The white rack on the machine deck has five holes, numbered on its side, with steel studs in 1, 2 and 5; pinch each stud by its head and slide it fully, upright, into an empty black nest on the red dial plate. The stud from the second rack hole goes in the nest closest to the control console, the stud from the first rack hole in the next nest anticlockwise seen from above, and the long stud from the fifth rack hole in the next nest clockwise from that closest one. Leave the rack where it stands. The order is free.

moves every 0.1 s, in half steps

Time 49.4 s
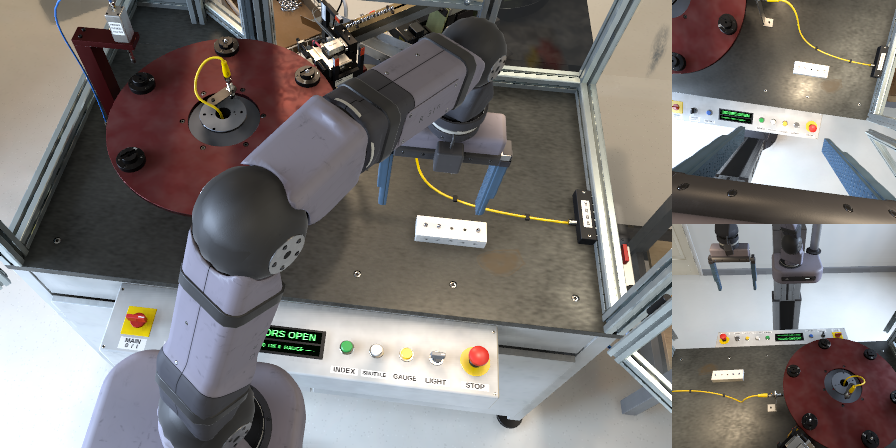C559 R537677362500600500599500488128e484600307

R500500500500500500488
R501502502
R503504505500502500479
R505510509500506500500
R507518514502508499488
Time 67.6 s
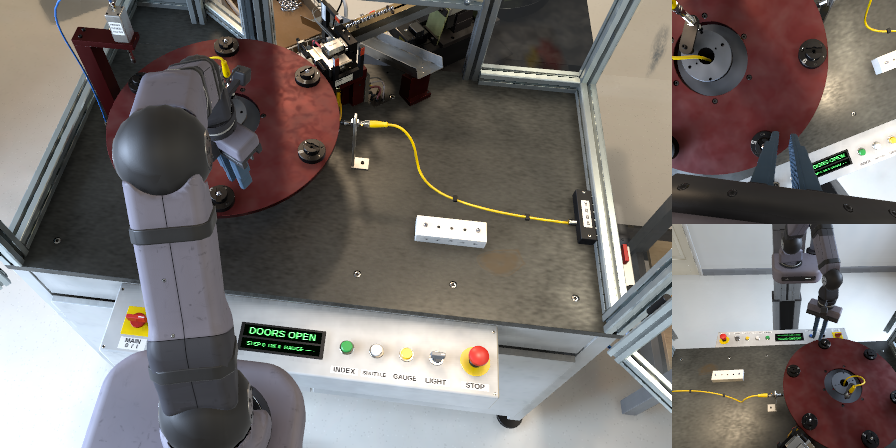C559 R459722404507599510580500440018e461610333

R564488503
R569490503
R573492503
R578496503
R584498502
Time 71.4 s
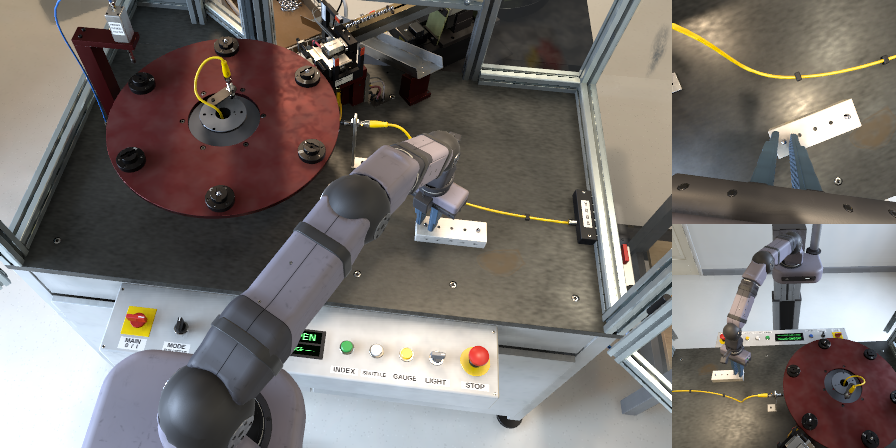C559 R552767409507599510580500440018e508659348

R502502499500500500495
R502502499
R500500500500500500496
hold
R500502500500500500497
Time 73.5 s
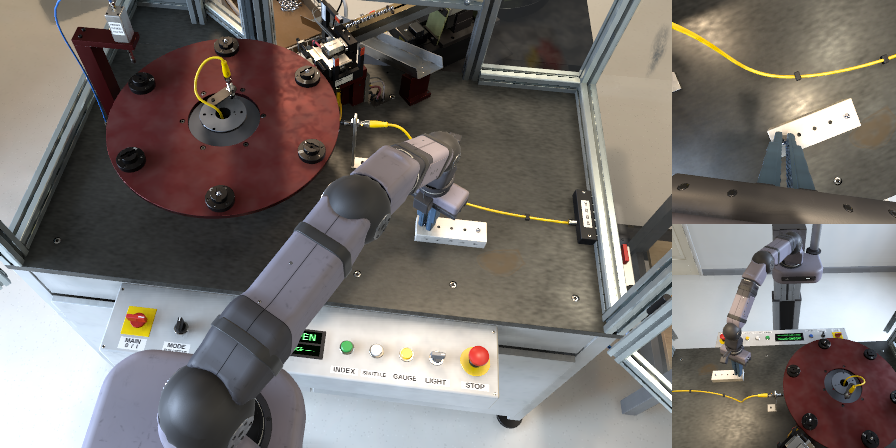C559 R552767408507599510580500440008e509658347

R500486500
R500482500
R498480501
R498474501
R500468500
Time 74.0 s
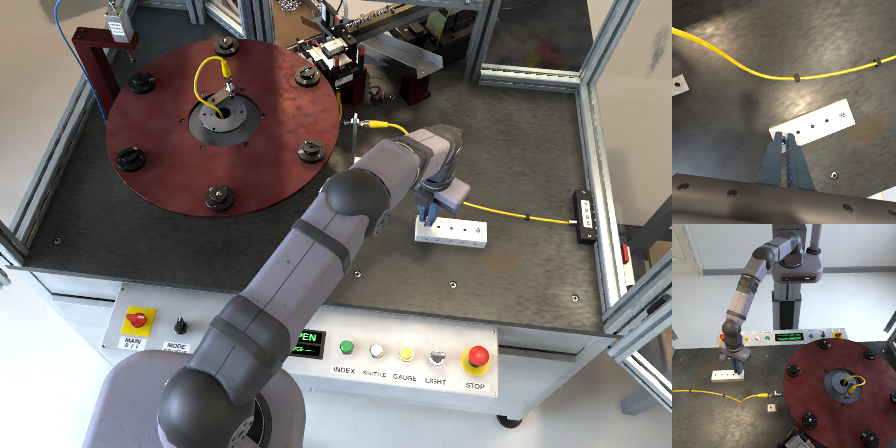C559 R552762408507599510580500440008e508654347

R500462500
R498460501
R495454503
R491450505
R488446506
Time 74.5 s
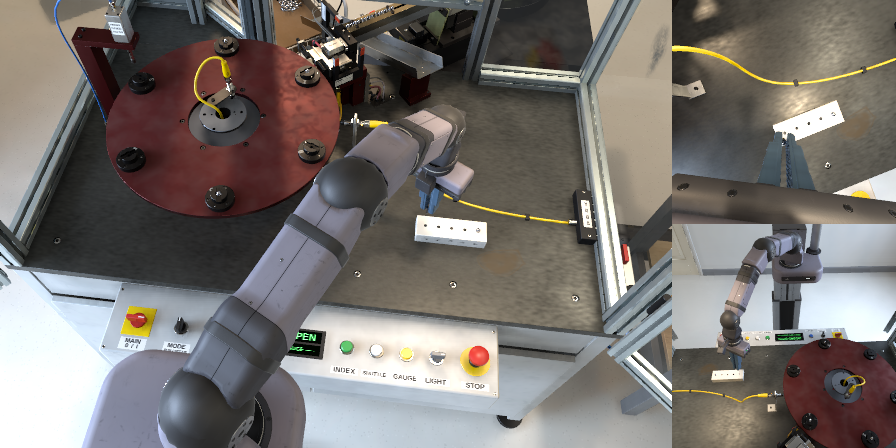C559 R551750409507599510580500440008e506646345

R483444506
R475444508
R468442512
R459444517
R454448519
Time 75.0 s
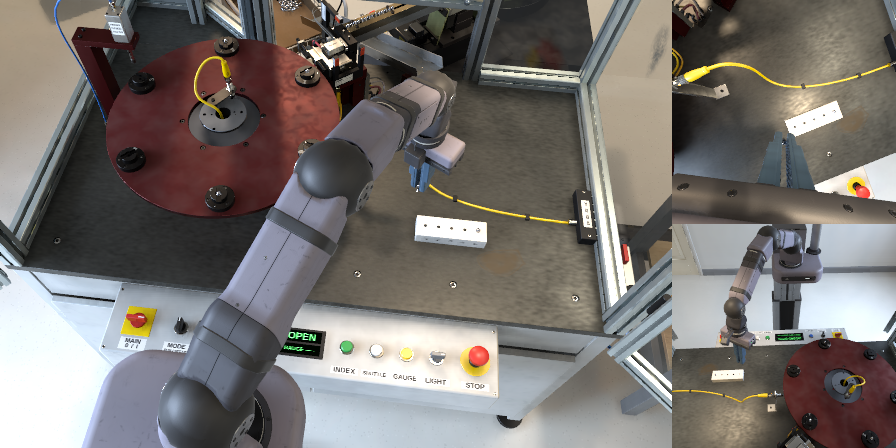C559 R543734412508599510580500440008e501636344

R448452522
R445458524
R440464524
R437468526
R435474527
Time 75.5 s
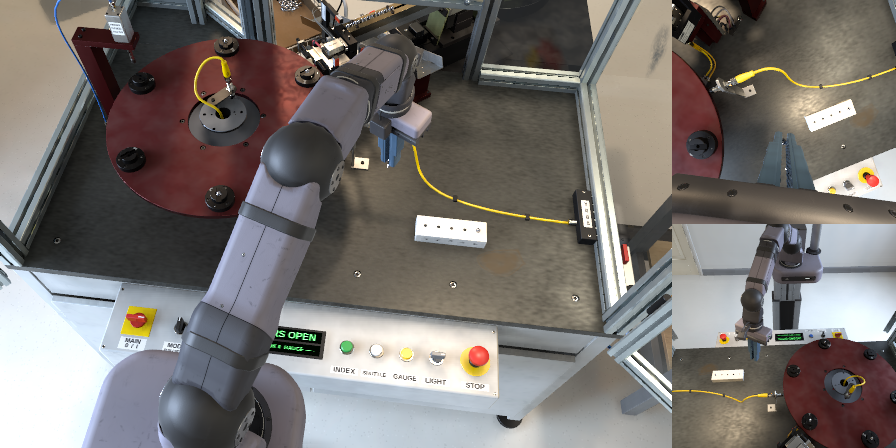C559 R528723418508599510580500440008e492630345

R436478528
R438484528
R439490525
R440496524
R443500525
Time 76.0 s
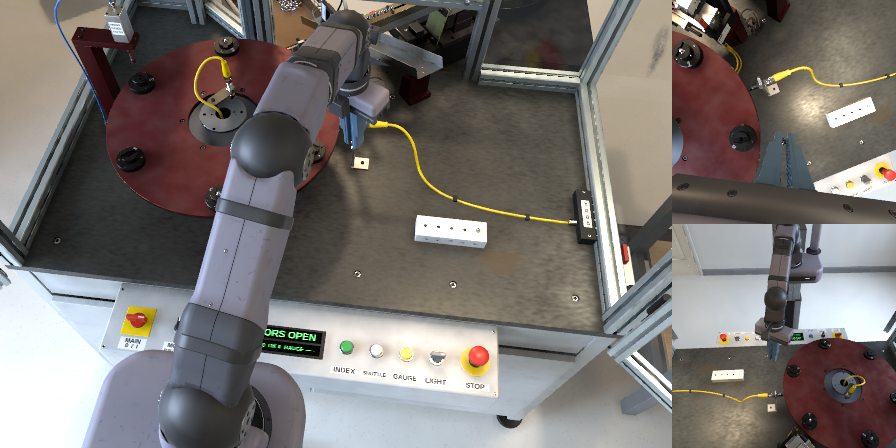C559 R510719426508599510580500440008e484630348

R447504523
R452506520
R455508518
R461510516
R466514513
